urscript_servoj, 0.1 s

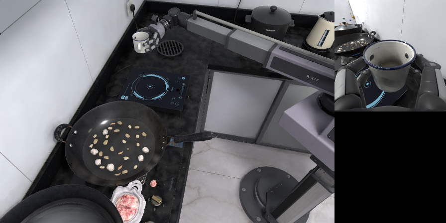R joints -19 186 218 76 -80 3, 853 521 239, -14 96 -25, 99 14 0, 69, tips 18 -44 146, 18 42 147, -18 44 146, -18 -45 146. Torso joints 778. Camera -148 974 974, 55 -33 -77, -53 -85 -2
servoj([-0.3286, 0.186, 0.218, 1.3187, -1.3907, 0.0463])
rq_move(115)
set_thumb([0.018, -0.044, 0.146])
set_index([0.018, 0.042, 0.147])
set_middle([-0.018, 0.044, 0.146])
set_ring([-0.018, -0.045, 0.146])
set_torso([0.778])

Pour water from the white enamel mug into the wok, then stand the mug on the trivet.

servoj([-0.2818, 0.190, 0.221, 1.3163, -1.3939, 0.0460])
rq_move(145)
set_thumb([0.018, -0.006, 0.136])
set_index([0.018, -0.013, 0.124])
set_middle([-0.018, -0.014, 0.123])
set_ring([-0.018, 0.014, 0.123])
